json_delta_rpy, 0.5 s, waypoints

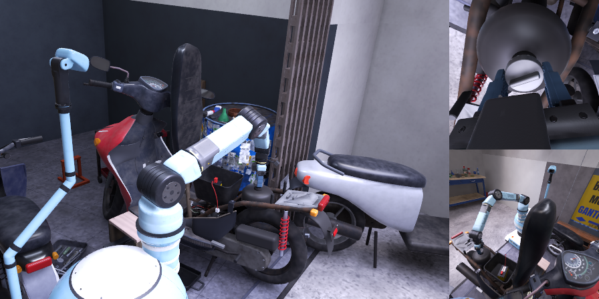R 977 126 674, 0 0 -100, 72 69 0, 54. Camera -631 -955 1674, 70 59 -39, 66 -74 7

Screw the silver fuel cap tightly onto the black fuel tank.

{"arm": {"position": {"x": 0.6, "y": -0.7, "z": -25.2}, "rotation": {"roll": 0.0, "pitch": -0.1, "yaw": 0.0}, "grip": 0.47}}
